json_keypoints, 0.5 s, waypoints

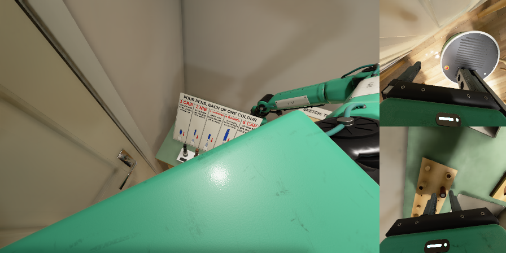R 377 -581 858, 0 0 -100, -93 36 0, 31. L 130 289 706, 0 0 -100, 0 -100 0, 110. Base. Head -26 60. Camera 112 -31 1674, 45 -22 -87, -43 -90 0
{"right": {"points": [376.7, -581.8, 978.5, 400.4, -590.4, 858.4, 352.6, -572.0, 858.6]}, "left": {"points": [130.1, 288.5, 826.2, 130.4, 223.5, 706.2, 130.4, 353.5, 706.2]}, "base": [0.0, 0.0, 0.000], "head": [-0.450, 1.050]}

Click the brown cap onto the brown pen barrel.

{"right": {"points": [375.8, -580.7, 954.6, 399.5, -589.4, 834.5, 351.7, -570.9, 834.7]}, "left": {"points": [130.0, 288.5, 826.2, 130.1, 223.5, 706.3, 130.2, 353.5, 706.2]}, "base": [-0.1, 0.0, 0.000]}
